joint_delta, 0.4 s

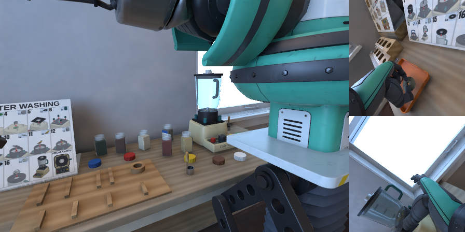R joints 56 98 -99 128 -86 -42 -116, 419 -271 252, 57 82 0, 82 -57 0, 96, tips 15 -33 109, 21 127 110, 4 127 112, -12 127 108, -30 122 87. L joints 22 97 -71 77 51 -25 94, 271 740 26, 0 0 -100, -38 -92 0, 6, tips 18 -29 107, 19 -56 108, 6 -45 64, -10 -42 58, -22 -41 52. Torso joints 331. Base. Camera -214 372 343, 90 -36 -24, -38 -92 -3

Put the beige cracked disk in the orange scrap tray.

Rt501500500i500500499m500499500r500500500l500500500 L499453510422545494459494t500498498i501504498m500500500r500500500l501501501
